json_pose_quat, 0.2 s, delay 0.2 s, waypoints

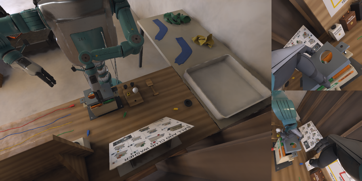R 419 -242 373, 17 13 -98, 80 56 21, 35, tips 15 22 124, 24 71 125, 6 72 125. L 459 -60 199, 2 2 -100, -100 0 -2, 96, tips 15 13 123, 21 -105 124, 4 -103 125. Base. Camera 892 -4 863, -47 20 -86, 40 92 0
{"right": {"position": [0.419, -0.242, 0.373], "rotation": [0.047, 0.459, 0.882, 0.096], "gripper": 0.035, "thumb": [0.015, 0.022, 0.124], "index": [0.024, 0.071, 0.125], "middle": [0.006, 0.072, 0.125]}, "left": {"position": [0.459, -0.060, 0.199], "rotation": [0.012, -0.708, 0.706, 0.001], "gripper": 0.096, "thumb": [0.015, 0.013, 0.123], "index": [0.021, -0.105, 0.124], "middle": [0.004, -0.103, 0.125]}, "base": [0.000, 0.000, 0.000]}

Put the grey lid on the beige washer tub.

{"left": {"position": [0.459, -0.060, 0.193], "rotation": [0.006, -0.709, 0.705, 0.000], "gripper": 0.088, "thumb": [0.015, 0.004, 0.126], "index": [0.021, -0.100, 0.126], "middle": [0.004, -0.100, 0.126]}}
